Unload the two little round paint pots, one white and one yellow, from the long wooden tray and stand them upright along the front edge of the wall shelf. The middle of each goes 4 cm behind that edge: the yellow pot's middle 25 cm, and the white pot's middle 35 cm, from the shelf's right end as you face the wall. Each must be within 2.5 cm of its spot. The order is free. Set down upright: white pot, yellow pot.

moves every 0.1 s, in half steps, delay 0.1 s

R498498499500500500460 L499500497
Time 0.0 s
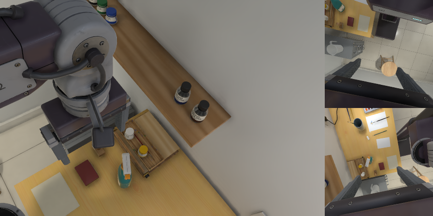C557 R487610294500600500423500437110e439552253 L363610300500600500423500437110e364576247

R500512507498498499460
R504532519496498495465
R509554534493496493500 L498498499
R511570545491494492500
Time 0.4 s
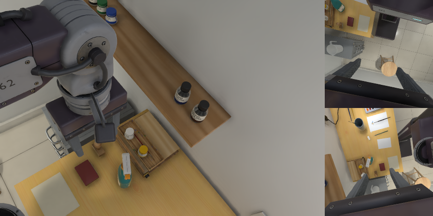C557 R488615297502600497423500436066e440552255 L363610300500600500423500437110e364576247

R512580552490494489500
R512584552489494488500
R510586551489492488500
R510588551491492487500
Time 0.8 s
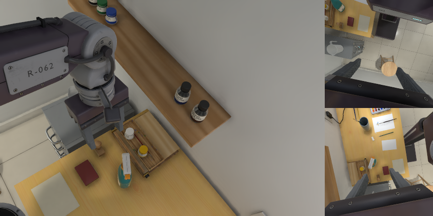C557 R491632308509599488426499432066e446553264 L363610301500600500423500437110e364577247

R510588551491492487500 L498500496
R512588552491492487500
R513588554491492487500
R516586553491492487500
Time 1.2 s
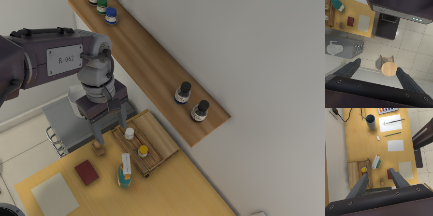C557 R493651319518596481430499428066e452559279 L362610301500600500423500437110e364576247

R514586552491492487500
R515588550491492487500
R517590548491492487500
R516590546492492486500
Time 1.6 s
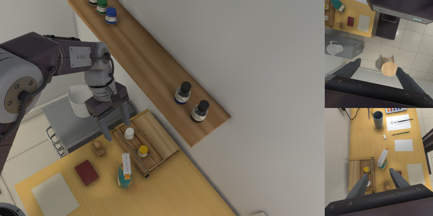C557 R497670330527593474434499425066e457570296 L362610301500600500423500437110e364576247

R516592541492492486500
R518594535492492486500
R523596531494492487500
R532594528494492487500
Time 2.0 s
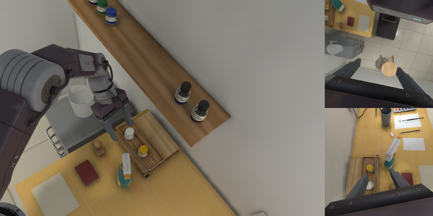C557 R500690339537588469438499422066e458588311 L362610301500600500423500437110e364576247

R543590522493492488500
R553582517495494490500
R555570511498496492500
R550554503499498494500
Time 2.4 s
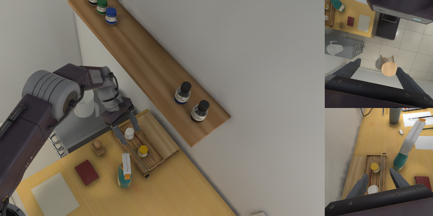C557 R509709344545583466441499419066e461610319 L362610301500600500423500437110e364576247

R534534498
R517514496
hold
hold
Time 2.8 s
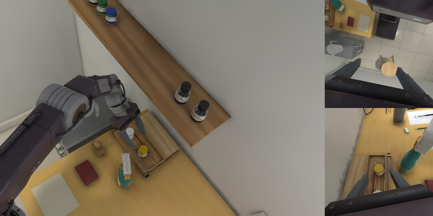C557 R515715344546582466442499419066e464621319 L362610301500600500423500437110e364576247

R499496497501500498500
hold
hold
hold
hold
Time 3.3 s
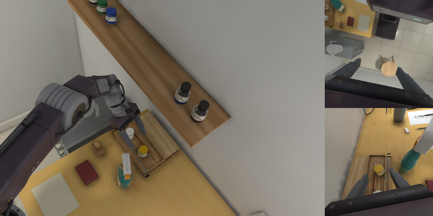C557 R515715344547582466442500419066e464621319 L362610301500600500423500437110e364576247

R500496496
hold
hold
R500500496500498500500
R508516488497492493500
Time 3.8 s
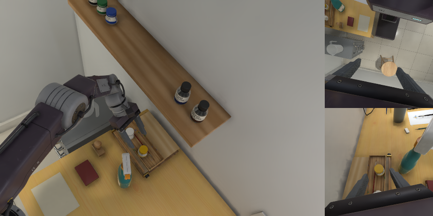C557 R515715344547582466442500419066e464620319 L362610301500600500423500437110e364576247

R517536480493486488500
R528550475493488488500
R533552474495492492500
R531542477
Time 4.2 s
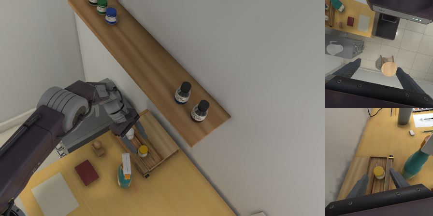C557 R519721341554577467448500415066e464626319 L362610301500600500423500437110e364576247

R521528485
R511512490
R503502495
hold
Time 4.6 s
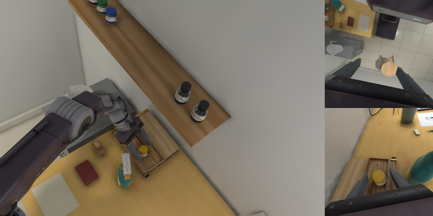C557 R524728338555576467449500414066e467632318 L363610301500600500423500437110e364576247

hold
hold
R499498497500500500460
R499498497500500500460
R499498497500500500460
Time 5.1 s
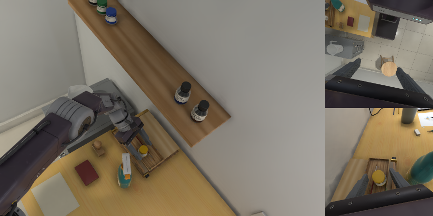C557 R524729338555576467449500414066e467632318 L362610301500600500423500437110e364576247

R499498497500500500460
R498498496500500500465
hold
R499488497
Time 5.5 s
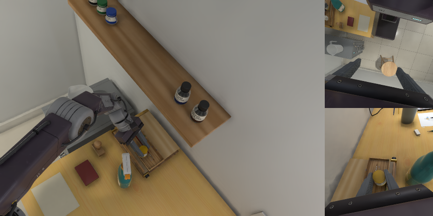C557 R524729338555576467449500414034e467633318 L362610301500600500423500437110e364576247

R499474497
R499452497
R498434496
R490416496500498500500
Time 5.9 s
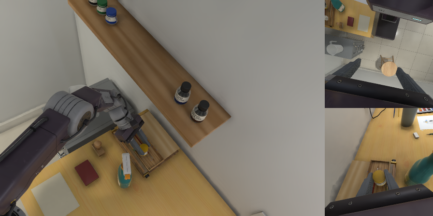C557 R524722338556576467449500414034e467627318 L362610301500600500423500437110e364576247

R481404497500496500500
R470398495500494500500
R462398492500492500500
R458398492497490501500
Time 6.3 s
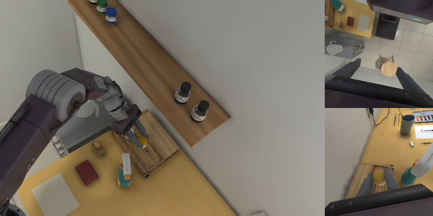C557 R519703338557577471453501412034e464607317 L362610301500600500423500437110e364576247

R458400492497488501500
R458400495497488501500
R462398497500488500500
R467396500500488500500
